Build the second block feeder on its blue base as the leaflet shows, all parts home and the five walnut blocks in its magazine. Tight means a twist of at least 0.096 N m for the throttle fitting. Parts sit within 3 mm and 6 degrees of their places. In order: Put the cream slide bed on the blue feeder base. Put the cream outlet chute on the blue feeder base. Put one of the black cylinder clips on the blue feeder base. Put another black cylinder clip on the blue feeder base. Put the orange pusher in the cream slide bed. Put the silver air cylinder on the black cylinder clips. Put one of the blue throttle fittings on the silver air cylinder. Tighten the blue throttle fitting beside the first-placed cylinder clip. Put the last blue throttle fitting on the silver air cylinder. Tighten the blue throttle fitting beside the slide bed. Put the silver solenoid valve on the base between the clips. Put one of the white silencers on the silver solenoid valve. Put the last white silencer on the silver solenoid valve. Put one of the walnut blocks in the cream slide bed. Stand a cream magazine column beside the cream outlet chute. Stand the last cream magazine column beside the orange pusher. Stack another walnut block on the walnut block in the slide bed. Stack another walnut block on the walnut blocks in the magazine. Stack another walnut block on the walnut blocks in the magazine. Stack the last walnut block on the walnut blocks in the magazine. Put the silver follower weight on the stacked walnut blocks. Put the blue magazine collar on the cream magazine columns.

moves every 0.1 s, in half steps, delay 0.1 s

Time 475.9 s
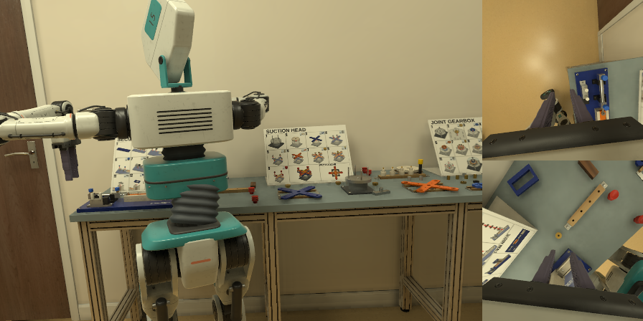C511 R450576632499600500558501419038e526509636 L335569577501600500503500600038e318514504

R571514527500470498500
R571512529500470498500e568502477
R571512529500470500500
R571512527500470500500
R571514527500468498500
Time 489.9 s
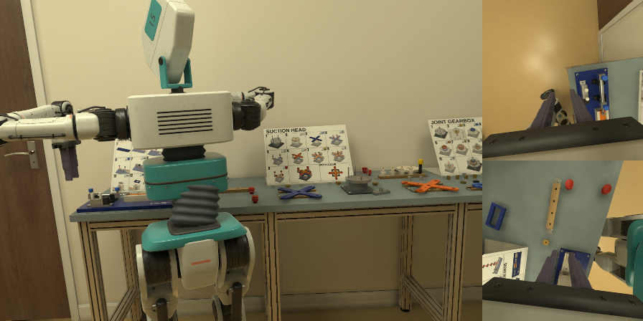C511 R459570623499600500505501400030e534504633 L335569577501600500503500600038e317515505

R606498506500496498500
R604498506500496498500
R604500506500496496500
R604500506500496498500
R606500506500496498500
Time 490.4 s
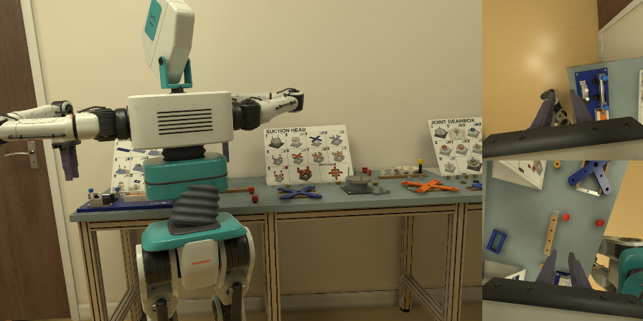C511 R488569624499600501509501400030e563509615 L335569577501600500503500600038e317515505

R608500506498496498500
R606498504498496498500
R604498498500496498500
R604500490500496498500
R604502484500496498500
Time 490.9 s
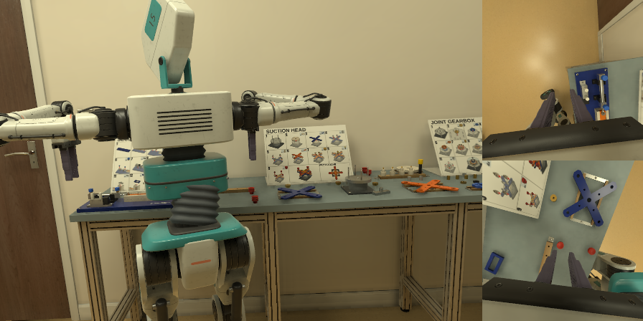C511 R517569623499600500512500401030e581515586 L335569577501600500503500600038e317515505

R604502484500496498500e526528395
R604502484500496496500 Le500500500
R604500482500496498500e506520406
R604500482500494498500e500504408 Le500494500
R604502484e496482414
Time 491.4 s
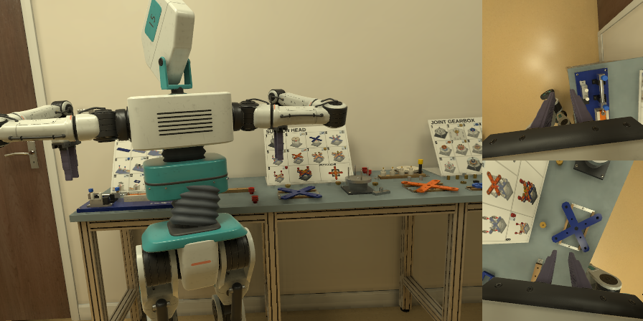C511 R546570618499600500517500401030e585521557 L335569577501600500503500600038e317515505

R606500484500496498500e490458422
R604500482500494498500e489464434 Le500502500
R604502484500494498500
R604500484500496498500
R604500484500496498500
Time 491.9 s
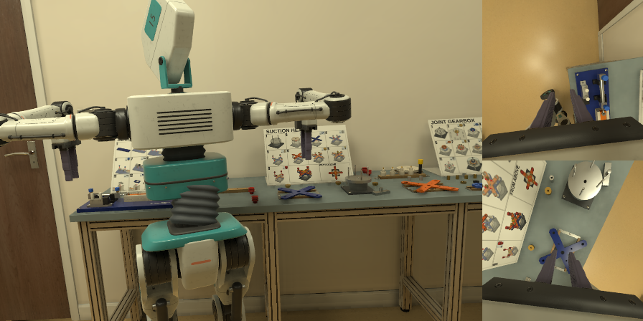C511 R575570613500600500521500402030e582514540 L335569577501600500503500600038e317515505

R604504482500496498500e494502482
R604504480500494498500 Le500500500
R602504478500494498500e498502492
R600508476500496498500
R600510476500496498500
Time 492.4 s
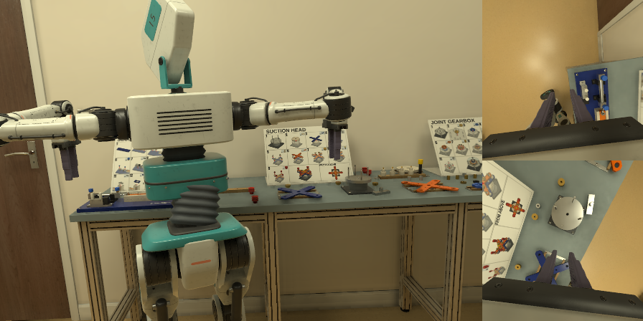C511 R603571607499600500526500403030e581513537 L335569577501600500503500600038e317515505

R600506478500494498500e504502514
R602508480500494498500 Le500494500
R602510480500496498500
R600514480500496498500e511502538
R588534482500496498500 Le500502500
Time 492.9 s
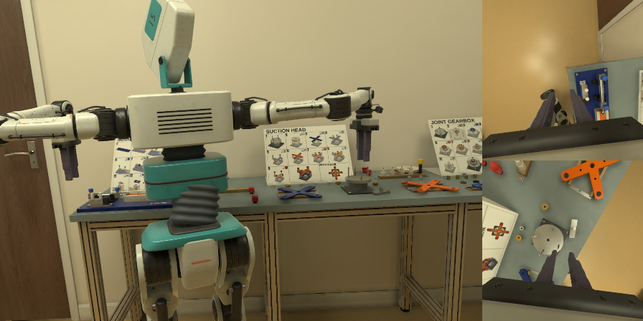C511 R631573600499600500530500405030e583513544 L335569577501600500503500600038e318513504

R572556489e507516540
R550558495500498496500
R530546499
R514528502
R504510504
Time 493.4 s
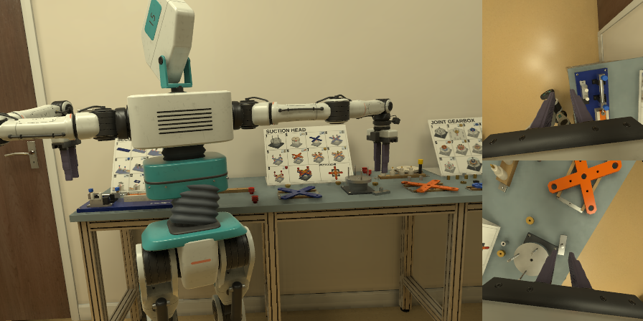C511 R643586598500600500532500405030e585517552 L335569577501600500503500600038e317514505

hold
hold
hold
hold
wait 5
R500518500
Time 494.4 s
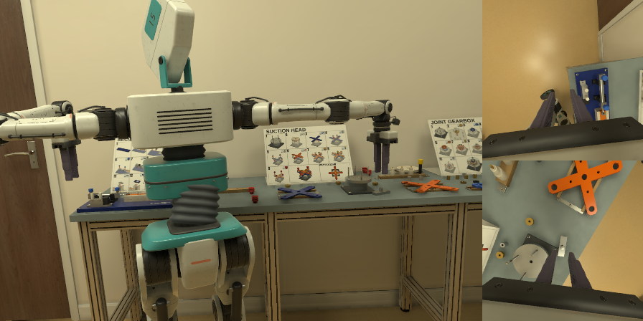C511 R643586598501600500532500405030e585517552 L335569577501600500503500600038e317514505

R500538500
R502558502
R502568502
R500558502e500526512
R500542500 Le500502500
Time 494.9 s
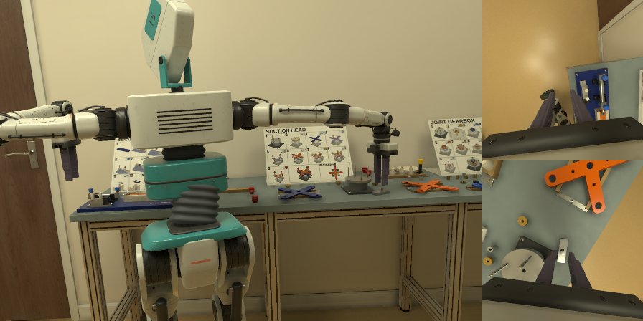C511 R644601598500600500532500405030e584522554 L335568577501600500503500600038e318513504

R500530500e500512506
R500518498500502502500 Le500508502
R500508502e502498506
R500504500500500500500 Le500506502
R500498500e500496500
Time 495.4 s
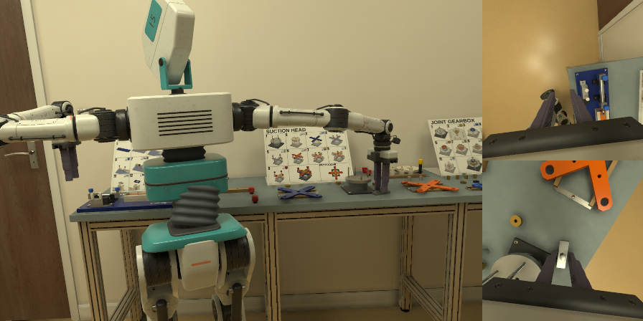C511 R644606598500600500531500405030e585523555 L335568577501600500503500600038e317515505

hold
hold
R500498500500500500470
hold
hold
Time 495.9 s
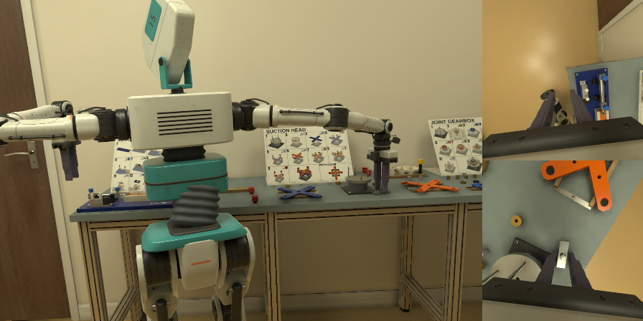C511 R644606598500600500531500405029e585523555 L335569577501600500503500600038e317515505

hold
hold
hold
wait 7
R500476500
R498446500
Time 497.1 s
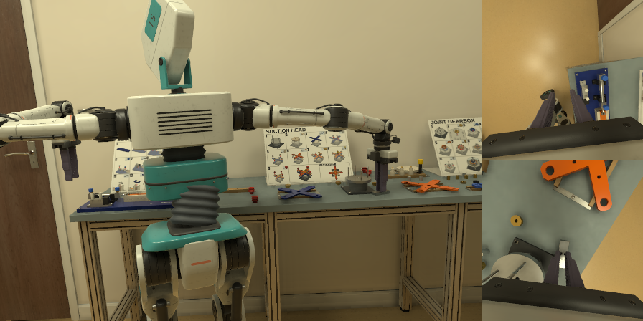C511 R644605598500600500531500405013e585523555 L335569577501600500503500600038e317515505

R490418500
R482400498e497470472
R476394500
R468402503
R440432509500502500500
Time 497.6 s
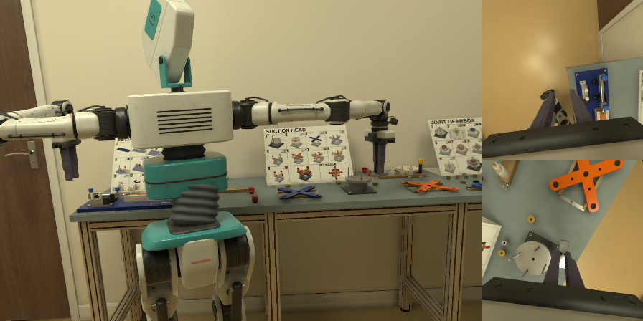C511 R639580599500600500531500405013e584514547 L335569577501600500503500600038e317514505

R414462518500504500500e491496456
R400482524500504502500
R397488528500504504500
R395490528500504504500e494504480
R395490528500504502500 Le500502500
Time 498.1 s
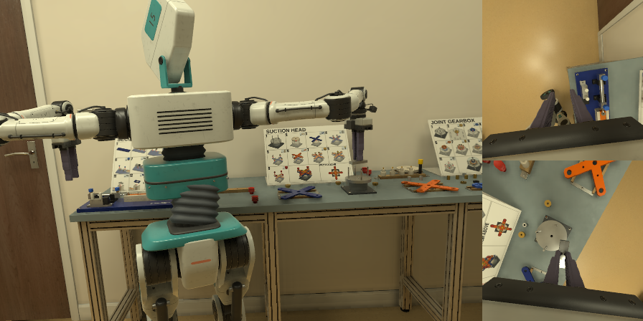C511 R615572604501600500528500404013e581513537 L335569577501600500503500600038e317515505

R395488528500506502500e498504494
R394490526 Le500496498
R392492524500504504500e502506508
R390492522500506504500 Le500494498
R390496520500506502500e506506522
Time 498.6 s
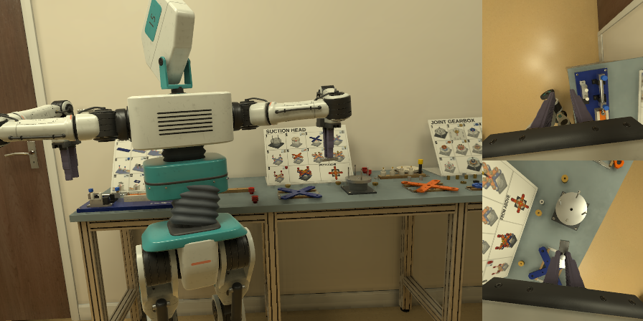C511 R586569611501600500524500403013e581512538 L335569577501600500503500600038e317516505

R390498520502504502500 Le500490498
R388500518500504502500e511510538
R388496518500504504500 Le500494498
R390498518500504504500e511506562
R390498518500506502500
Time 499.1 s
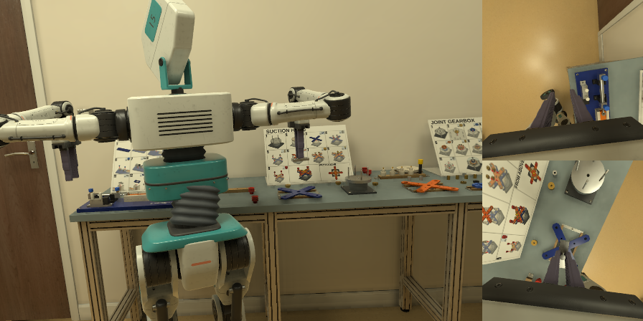C511 R556568616501600500519500402013e584513550 L335568577501600500503500600038e317514505

R390500518500506502500
R390500518500504502500
R392498518500504502500
R392496516500504502500
R392498514500506502500
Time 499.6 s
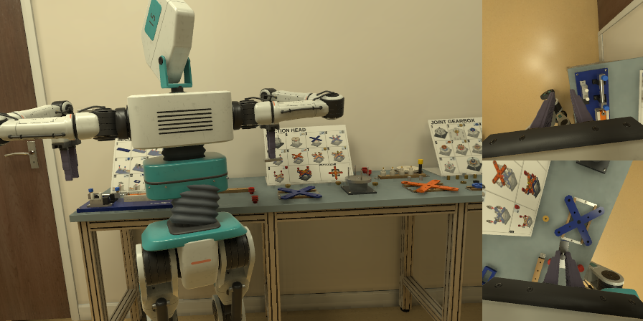C511 R527568621501600500515500401013e583513579 L335569577501600500503500600038e317514505

R392498512500506502500
R392498506500504502500
R392498500500504502500e432506613
R392498496500504502500 Le500502500
R392498494500504502500e412500598
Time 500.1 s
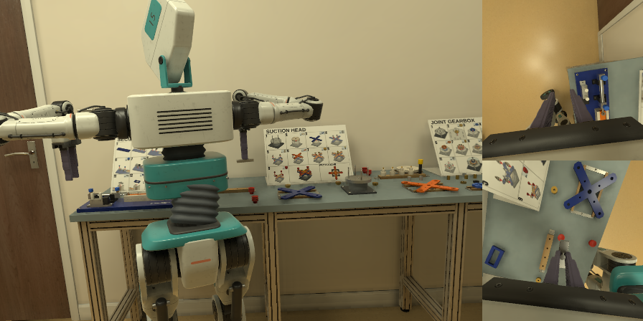C511 R497567623501600500510500401013e566517612 L335568577501600500503500600038e317514505

R392498494500506502500 Le500508500
R392498494502506502500e398490578
R392500490500504502500
R390498492500504502500
R392502492500504502500e389490542
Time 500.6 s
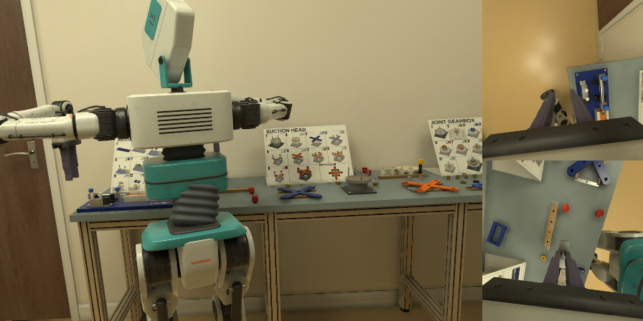C511 R467567621500600500505500400013e536516633 L335568577501600500503500600038e317514505

R392498492500504502500e395468530 Le500504500
R392498488500504502500
R392500482500504502500
R394500480502504502500
R396500480
